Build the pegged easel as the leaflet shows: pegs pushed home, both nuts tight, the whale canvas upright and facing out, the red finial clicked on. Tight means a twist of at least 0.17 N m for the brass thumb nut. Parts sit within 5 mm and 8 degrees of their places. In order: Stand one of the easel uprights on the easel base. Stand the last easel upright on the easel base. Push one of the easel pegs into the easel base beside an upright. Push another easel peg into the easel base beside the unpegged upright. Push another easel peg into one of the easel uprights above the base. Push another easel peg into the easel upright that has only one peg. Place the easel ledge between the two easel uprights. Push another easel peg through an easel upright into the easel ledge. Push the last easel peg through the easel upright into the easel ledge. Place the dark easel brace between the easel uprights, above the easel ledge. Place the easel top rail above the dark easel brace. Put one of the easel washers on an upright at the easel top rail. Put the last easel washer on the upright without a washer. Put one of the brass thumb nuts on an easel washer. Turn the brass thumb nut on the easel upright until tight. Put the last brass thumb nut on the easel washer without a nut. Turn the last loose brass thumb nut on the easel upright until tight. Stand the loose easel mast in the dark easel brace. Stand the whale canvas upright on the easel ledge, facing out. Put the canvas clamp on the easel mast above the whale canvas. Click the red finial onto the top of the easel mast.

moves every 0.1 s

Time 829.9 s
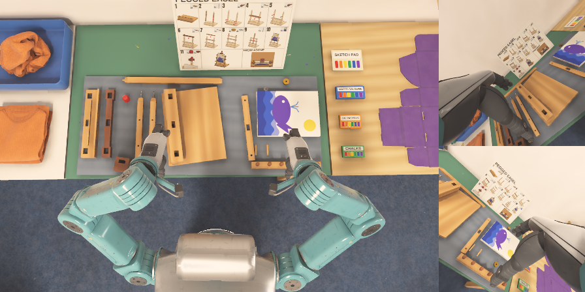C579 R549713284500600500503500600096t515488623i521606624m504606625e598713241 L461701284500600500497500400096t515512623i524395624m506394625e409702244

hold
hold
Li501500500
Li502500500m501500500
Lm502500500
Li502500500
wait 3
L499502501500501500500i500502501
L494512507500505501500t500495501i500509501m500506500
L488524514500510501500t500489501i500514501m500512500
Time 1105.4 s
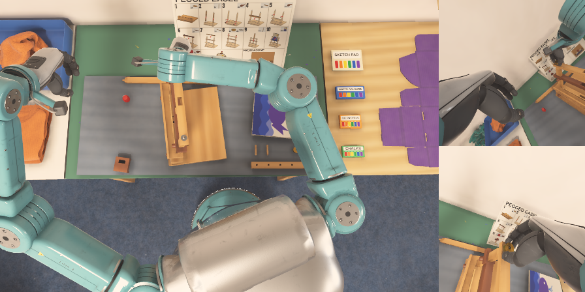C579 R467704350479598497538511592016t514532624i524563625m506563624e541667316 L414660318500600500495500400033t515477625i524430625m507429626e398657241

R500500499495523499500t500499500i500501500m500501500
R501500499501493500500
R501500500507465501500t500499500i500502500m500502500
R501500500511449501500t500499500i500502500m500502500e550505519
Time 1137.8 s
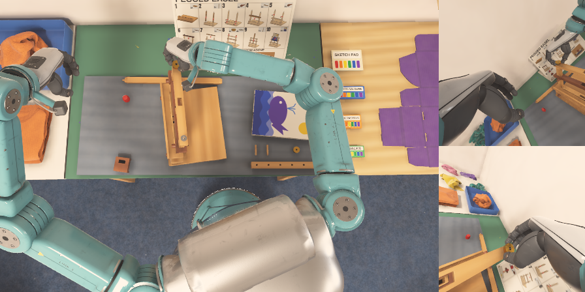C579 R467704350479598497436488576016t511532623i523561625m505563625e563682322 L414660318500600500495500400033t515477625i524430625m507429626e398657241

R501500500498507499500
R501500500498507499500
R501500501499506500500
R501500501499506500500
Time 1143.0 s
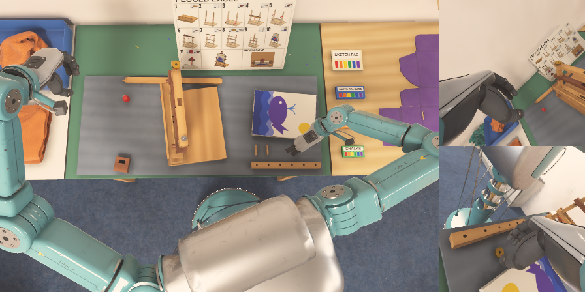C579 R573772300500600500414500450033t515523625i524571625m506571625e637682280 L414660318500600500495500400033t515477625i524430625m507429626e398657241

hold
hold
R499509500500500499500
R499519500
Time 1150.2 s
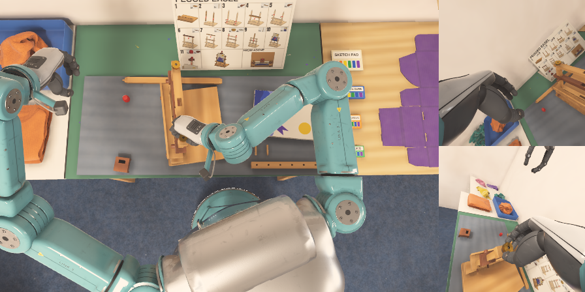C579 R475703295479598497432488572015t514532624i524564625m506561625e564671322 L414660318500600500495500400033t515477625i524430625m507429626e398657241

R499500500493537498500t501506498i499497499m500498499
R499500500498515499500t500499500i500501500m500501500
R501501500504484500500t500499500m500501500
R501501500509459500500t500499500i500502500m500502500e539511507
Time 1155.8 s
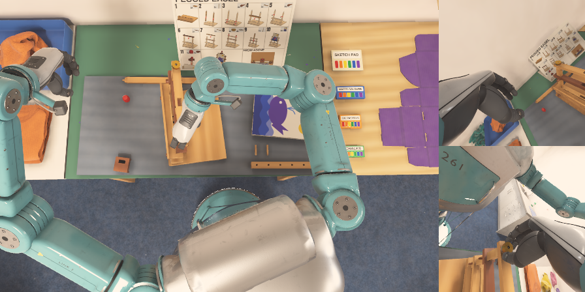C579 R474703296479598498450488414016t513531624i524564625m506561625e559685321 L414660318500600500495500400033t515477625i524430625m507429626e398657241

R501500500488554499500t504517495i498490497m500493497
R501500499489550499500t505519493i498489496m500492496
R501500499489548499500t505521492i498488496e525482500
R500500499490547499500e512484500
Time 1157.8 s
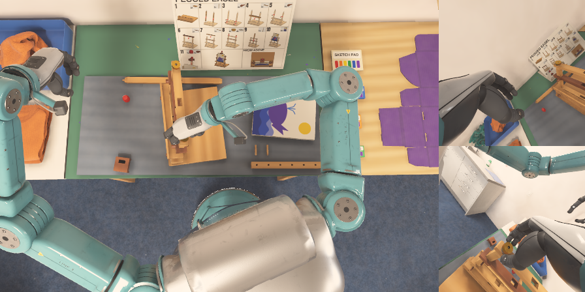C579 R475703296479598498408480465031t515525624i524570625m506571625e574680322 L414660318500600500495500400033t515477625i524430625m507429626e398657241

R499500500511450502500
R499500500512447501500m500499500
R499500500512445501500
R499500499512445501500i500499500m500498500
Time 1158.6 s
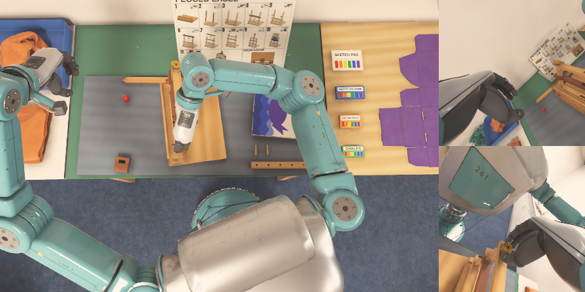C579 R474703296479598498471491405020t515529624i524565625m506565625e551683320 L414660318500600500495500400033t515477625i524430625m507429626e398657241

R502501501490552498500t502522492i498489497m499490496
R502500500489556499500i498489497
R501499499488553499500t504518494i498486496m500492497
R500499499489549500500t505519494
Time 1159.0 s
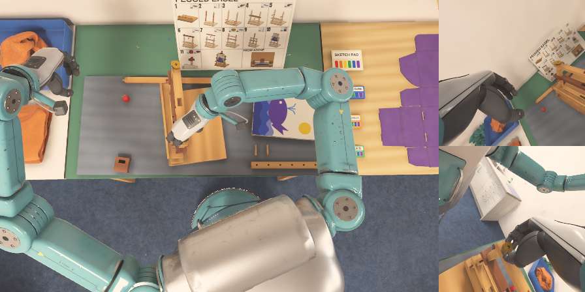C579 R475704296480598498414481453015t513532623i524564625m506560623e570683322 L414660318500600500495500400033t515477625i524430625m507429626e398657241

R500499499490547499500
R501500498490547499500t505520493
R500500498490547500500e497490500
R500500498490549500500
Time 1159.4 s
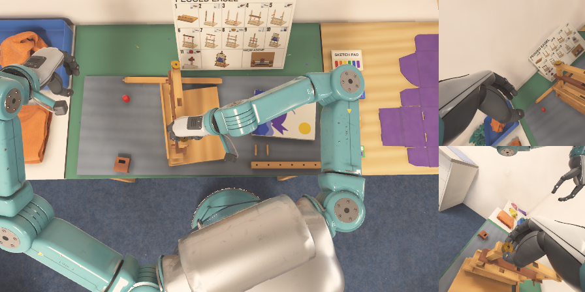C579 R475704296480598498404481520015t513532623i524564625m507560623e574677322 L414660318500600500495500400033t515477625i524430625m507429626e398657241

R499499498489552499500
R499499498488555499500
R499499498489554499500t505516495i498490497m499495498
R500499499493539499500t502506498i499496499m500498499
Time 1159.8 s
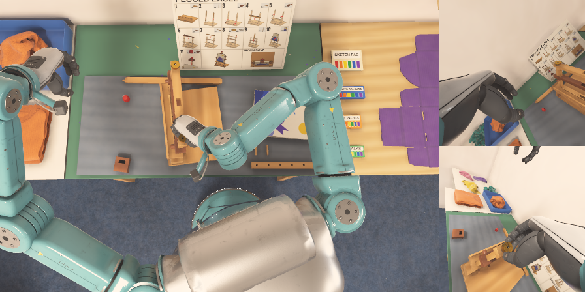C579 R475704295479598497444491582015t513532624i524564625m506560624e558672321 L414660318500600500495500400033t515477625i524430625m507429626e398657241

Rt500499500i500501500m500501500
R500500500503487499500t500499500i500501500e512498502
R500500500509461500500t500499500i500502500m500502500
R501500500511448501500t500498500i500502500m500502500
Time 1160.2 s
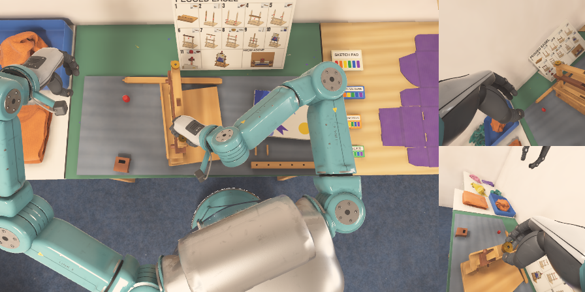C579 R475704295480598498424486563019t513530624i524567625m506562624e561672321 L414660318500600500495500400033t515477625i524430625m507429626e398657241

R500500500511445502500t500495500i500504500m500505500
R500500500511447502500t501495501i500504500m500507501e533509500
R499499501511451503500t502496501m500507502
R499499502510453502500i499500500m500504501
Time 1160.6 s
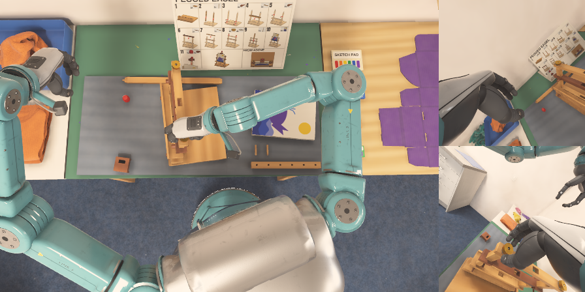C579 R475704295480598498402480493030t514525624i524571626m506570625e575677322 L414660318500600500495500400033t515477625i524430625m507429626e398657241

R500500502509453501500t501499500
R499500501510452502500
R499501500511449502500
R499500499512446501500
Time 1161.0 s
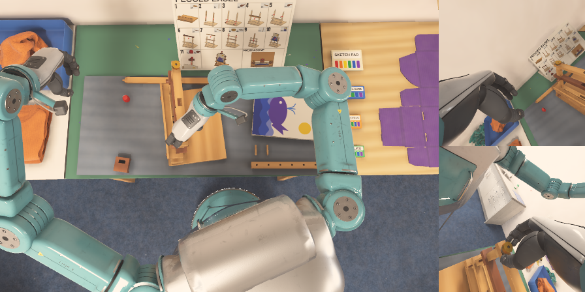C579 R475704296479598498431484429030t514524624i523570625m506570625e568682322 L414660318500600500495500400033t515477625i524430625m507429626e398657241

R499500499512444501500
R499500499511448501500t501504500i500496500m500497500
R500500500507465501500t501505500i500491500m500492500
R500500500504483500500i500495500m500490500
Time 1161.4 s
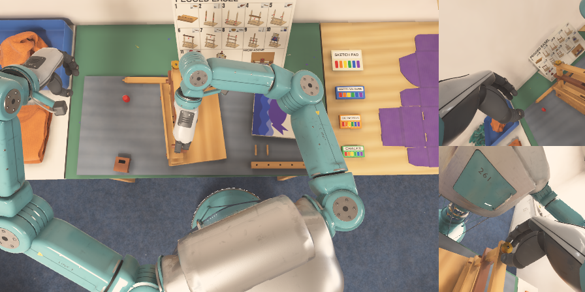C579 R474703296478598496483493402025t515527624i523566626m506567625e551683320 L414660318500600500495500400033t515477625i524430625m507429626e398657241

R501500500t500504500i500494500m500496500
Rt500499500i500498499m500498500
R500500500501500500500t501509498i499494498m500498499
Rt502517495i499490497m500494497
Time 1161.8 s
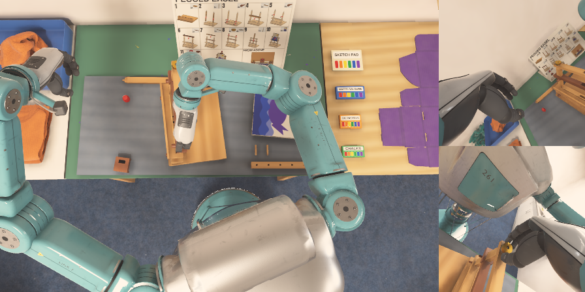C579 R474703295478598497487495401018t515529624i524563625m506561625e549682320 L414660318500600500495500400033t515477625i524430625m507429626e398657241

Rt502523492i498487496m499491496
R501500501497514499500
R501500500493535498500t502522492i498485495m499492497
R502500500490550499500t503519494i498486496m500494498e547504508
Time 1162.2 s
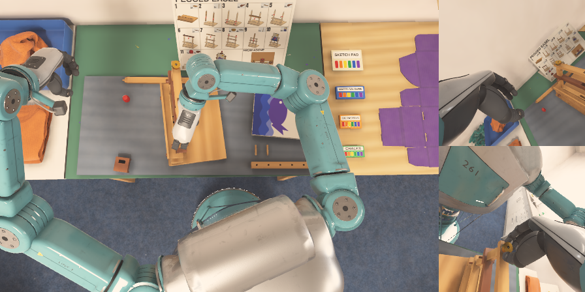C579 R474704296480598498457489410014t513532624i525563626m506559624e555684321 L414660318500600500495500400033t515477625i524430625m507429626e398657241

R502500500488555499500t505521493i498485495m500493497
R501500500488554499500
R500500499489550499500
R501500499490547499500
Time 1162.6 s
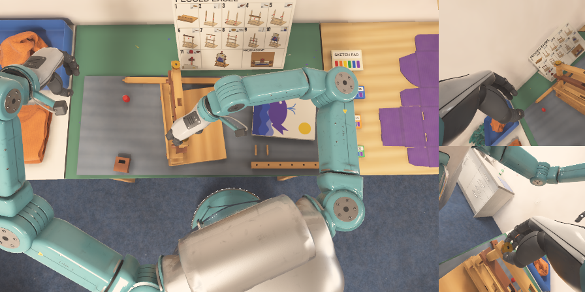C579 R475704296480598498408481466014t512531624i525562626m506559624e572681322 L414660318500600500495500400033t515477625i524430625m507429626e398657241

R501500498490546500500
R500500499490545500500e501491500
R500500499490547499500t507522492i496486495
R499500498489551498500
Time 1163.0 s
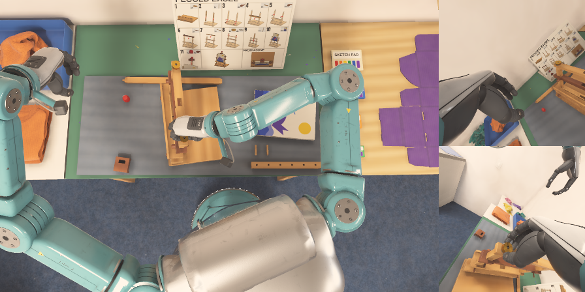C579 R475704296480598497405481524014t512531624i525562626m506559624e573676322 L414660319500600500495500400033t515477625i524430625m507429626e398657241

R499500498489554498500
R499500498489555499500t507521493
R499499498492544499500t503510497i499493498m500497499
R499499499496525499500t499500500i501500500m500501500
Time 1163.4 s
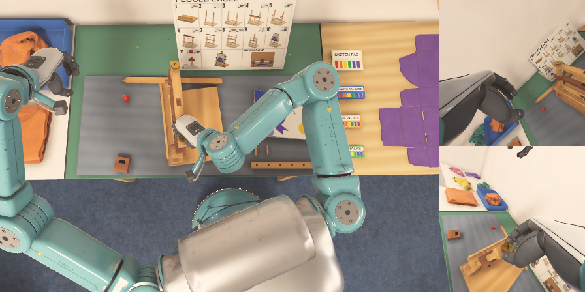C579 R475704295479598497448492585015t513531624i524563626m506559624e556671321 L414660318500600500495500400033t515477625i524430625m507429626e398657241

R500500499501497499500t499499500i500501500e502496500
R500500500507468500500t500499500i500502500m500502500e529507505
R501500500511450501500t500498500i499502500m500502500
R501500501512445502500t500497500i500502500m500503500
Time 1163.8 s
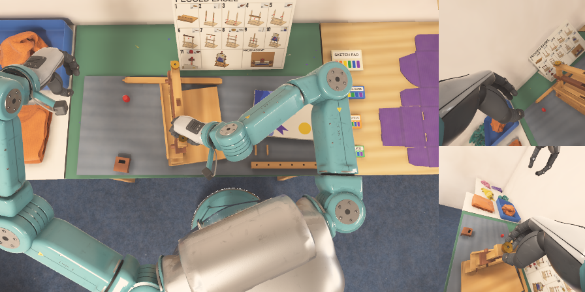C579 R475704295480598497421486560019t513529624i525566626m506561624e564673322 L414660318500600500495500400033t515477625i524430625m507429626e398657241

R500500500511447502500t501494500i499505499m500508500e537510501
R499500500510451502500t502495500i500504499m501509501
R499500501509454502500m501506501
R499500502509455502500i500501500
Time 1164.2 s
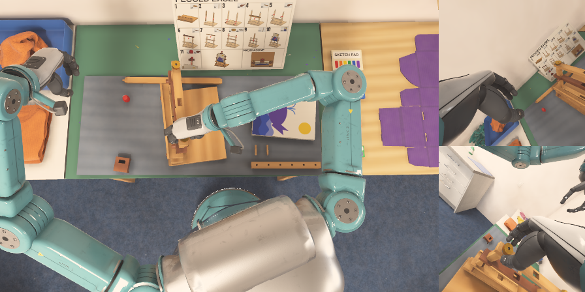C579 R475704295480598497404480483031t514524624i524571625m506570625e575677322 L414660318500600500495500400033t515477625i524430625m507429626e398657241

R499500502510455502500t501500500i500499500
R499500501510453501500
R499500500511448501500
R499500499512445502500
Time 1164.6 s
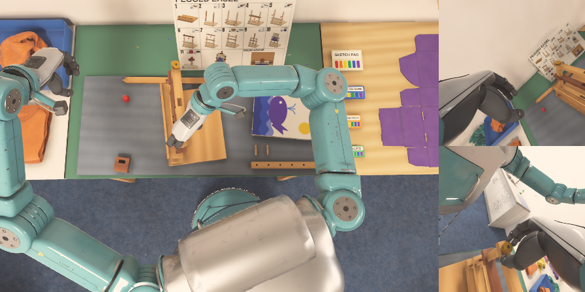C579 R474703296479598498439485422031t515524624i524570625m507570625e566683322 L414660318500600500495500400033t515477625i524430625m507429626e398657241

R499500499512444502500t500499500
R500500499510456501500t500505500i500495500m500494500
R500500500506475500500t500511500i500490500m500489500
R501500500500503499500t501503500i499499500m500499500
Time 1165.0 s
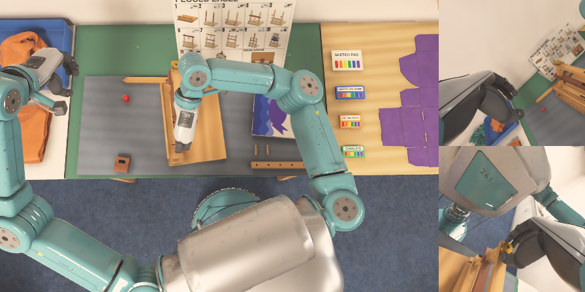C579 R474703296478598497484494401020t515529624i524564626m507563625e550682320 L414660318500600500495500400033t515477625i524430625m507429626e398657241

R501500501494532498500t501509498i499497499m500498499e530502506
R501501501490550498500t502516494i498494497m499496497
R502500500489556498500t503520493i499491497m499492496
R501500498488554499500t503519494i499488497m499492497
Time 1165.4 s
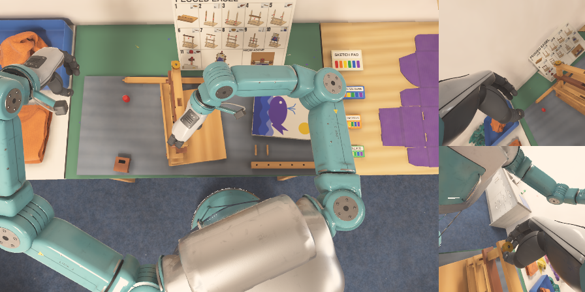C579 R475704296480598499425484436016t513533623i524565625m506562623e565683322 L414660319500600500495500400033t515477625i524430625m507429626e398657241

R500499498489550500500t504518494
R501499498490547500500i498488497e524480499
R501499498490546499500t505519494m500494498e511483499
R500499497490545500500i498488496
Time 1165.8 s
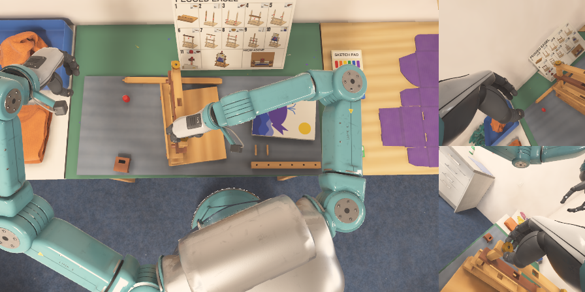C579 R475704296480598498402480491015t513532623i524564625m506561623e575677322 L414660318500600500495500400033t515477625i524430625m507429626e398657241

R500499497490547500500
R500499497489551499500
R499499498489554499500
R498499498489555499500t506518494
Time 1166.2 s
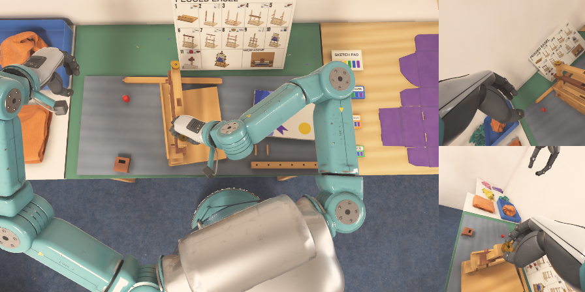C579 R475704295480598497427487567015t512533623i525564625m506561624e566672322 L414660318500600500495500400033t515477625i524430625m507429626e398657241

R499499498492544499500t503509498i499494499m500497499
R499499499496525499500t500499500i499500500m500501500
R500499499501497500500i500501500
R500500500507468501500t500499500i500502500m500502500e530507505
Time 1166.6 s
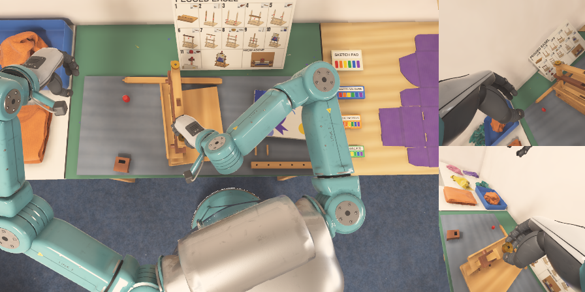C579 R475704295480598497441490580018t512531624i524566625m506563624e556669320 L414660318500600500495500400033t515477625i524430625m507429626e398657241

R501500500511450501500t500498500i500502500m500502500
R501500500512445502500t500497500i500503500m500503500
R500500500511447502500t500496500i500503500m500504500e536512501
R499500501510451502500i500501500m500504500
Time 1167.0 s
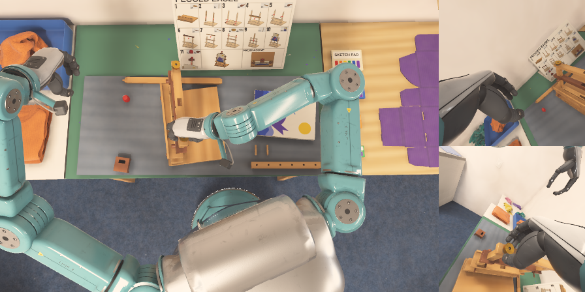C579 R475704295480598498403481516025t512528624i525570626m506567624e573675322 L414660318500600500495500400033t515477625i524430625m507429626e398657241

R499499502509454502500t501497500m500502500
R500500502509456502500
R499500501510456502500t502498501m500500501
R499500500510452501500i499501500m501501501
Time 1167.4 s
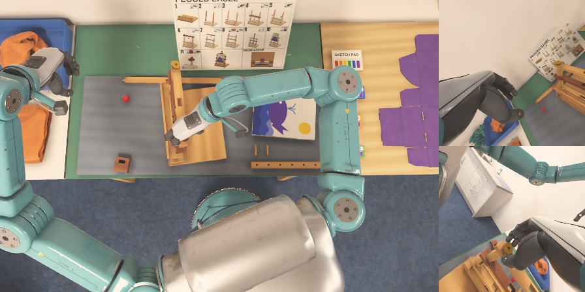C579 R475704296479598498414481452028t513525624i524569626m506568625e573679322 L414660318500600500495500400033t515477625i524430625m507429626e398657241

R499500500511448501500t502499501
R499500500512445502500t501499500
R499500500512444502500t501501500i500499500
R500500499510455501500t501506500i500493500m500494500
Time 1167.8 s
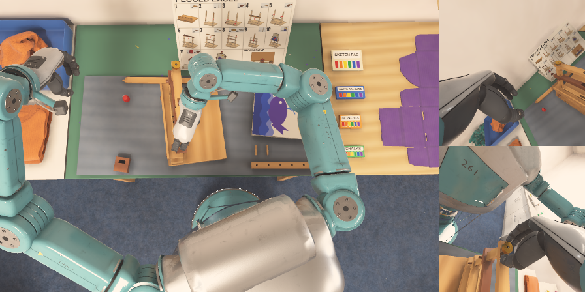C579 R474703296478597497473491404029t515525624i524569626m507569625e556683321 L414660318500600500495500400033t515477625i524430625m507429626e398657241

R500500499506474500500t500505500i500489500m500490500
R501500500503490499500t500505500i500494500m500495500
Rt500500499i500499500m500495500
Rt501507498i499496498m500499499
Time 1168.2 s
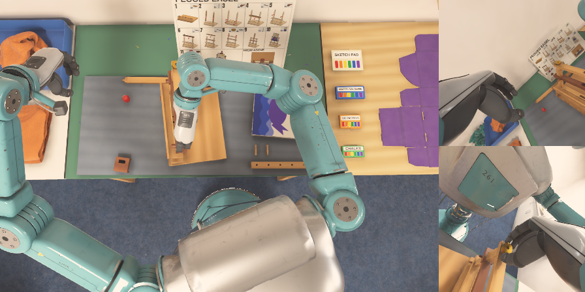C579 R474703296479598497487494401020t515528624i524564626m507562625e549682320 L414660318500600500495500400033t515477625i524430625m507429626e398657241

Rt502515496i499491497m499495497
Rt502520494i498488496m499492496
R500500500499505500500t501516495i499490497m500494497
R500500500495524499500i498489497
R501500500491544499500t502515496m500495498e542504508
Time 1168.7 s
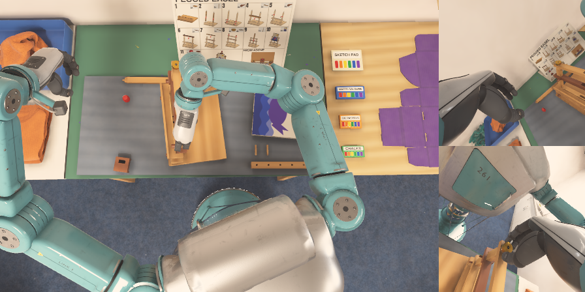C579 R474703296479598498474492404016t514531624i524563626m506560624e553682320 L414660318500600500495500400033t515477625i524430625m507429626e398657241

R502500500489554499500t503516495
R501500500488555499500t505518494i498488496m499494498
R500500499488551499500t505521493i498487496m500493497
R501500499490547500500t506522493m500492497
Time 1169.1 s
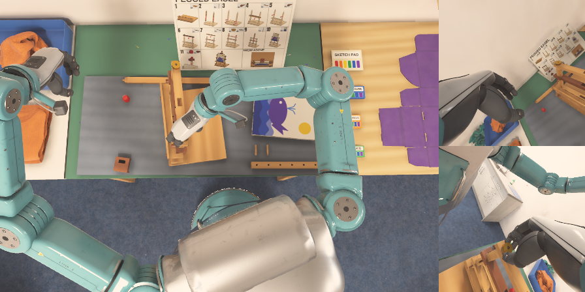C579 R474704296480598498420482443015t513531624i524563626m506560624e571681322 L414660318500600500495500400033t515477625i524430625m507429626e398657241

R501500499490545500500
R501500498490544499500i497487495
R500500498490545499500
R499500497490549499500
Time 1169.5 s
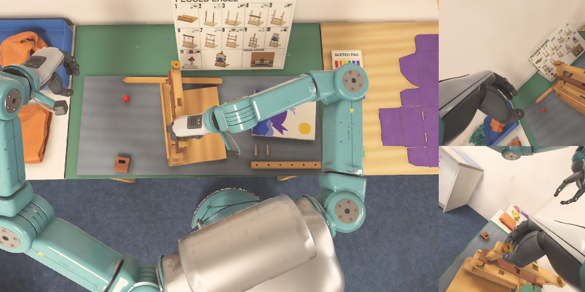C579 R475704296480598497403481514015t513531624i524563625m506560624e575674322 L414660319500600500495500400033t515477625i524430625m507429626e398657241

R499500497489552499500
R499500497489554499500
R499500498489552499500t506516495i498489497m500494498
R499499498493537499500t502505499i499496499m500498499
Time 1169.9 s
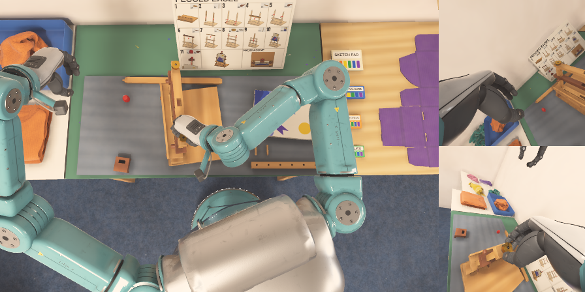C579 R475704295479598497439490578015t513532624i524563625m506560624e559669321 L414660318500600500495500400033t515477625i524430625m507429626e398657241

Rt500499500i500501500m500501500
R500500499504485500500t499499500m500501500
R500501500509459500500t500498500i500501500m500502500
R501501500511446501500t500498500i500502500m500502500e548516506
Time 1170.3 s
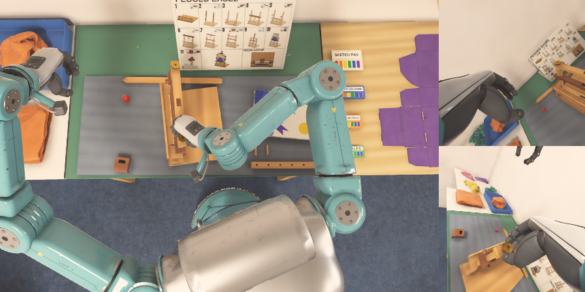C579 R475704295480598497429487569019t513530624i524566626m506562625e562670321 L414660318500600500495500400033t515477625i524430625m507429626e398657241

R501501500511445502500t500494500i500505500m500506500
R500500500511448502500t501495500i499505499m500508500e532507500
R499499501510453502500t502496500i500503499m500507500
R499499501509455502500m500503500
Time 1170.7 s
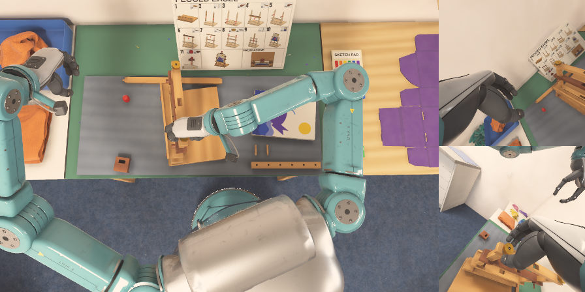C579 R475704295480598498402480501030t513525624i524571625m506570625e575674322 L414660318500600500495500400033t515477625i524430625m507429626e398657241

R499499501509455502500i500499500
R499500501510455502500e478529501
R499500501511451501500
R499501500511446501500
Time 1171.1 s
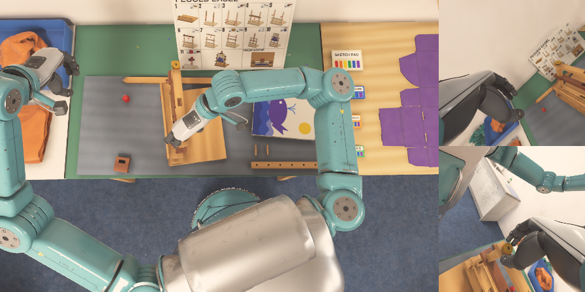C579 R475704296479598498423482438031t514524624i524570625m506570625e568683322 L414660318500600500495500400033t515477625i524430625m507429626e398657241

R499500500512444502500
R499500499512447502500t501502500i500498500m500498500
R500500499509463501500t501508500i500493500m500493500
R500500500504485499500t501505500i500495500m500495500
